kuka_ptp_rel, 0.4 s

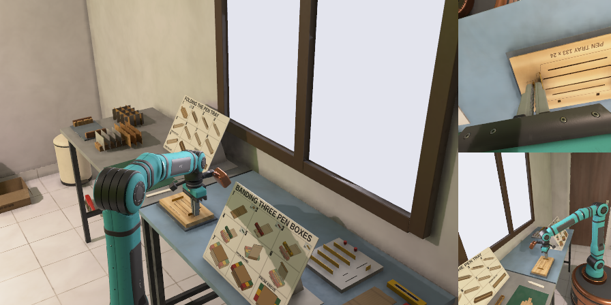R joints -53 -1 113 0 68 38, 400 446 47, 0 -1 -100, -25 97 -1, 5. Base. Camera -23 -1205 1115, 29 85 -43, 94 -34 -2

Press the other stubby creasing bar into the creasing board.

PTP_REL {A1 4.51, A2 -0.22, A3 -5.88, A4 0.24, A5 6.20, A6 6.92}
GRIP(7.7)
